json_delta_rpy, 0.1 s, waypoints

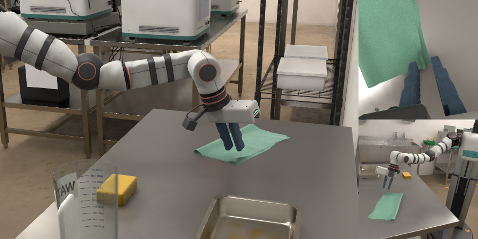R 576 -440 47, 34 -7 -94, 36 -91 20, 22. Camera -110 -1406 523, 46 82 -33, 87 -49 0

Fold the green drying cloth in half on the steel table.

{"arm": {"position": {"x": -0.1, "y": -0.1, "z": 0.0}, "rotation": {"roll": 0.1, "pitch": 0.1, "yaw": 0.0}}}
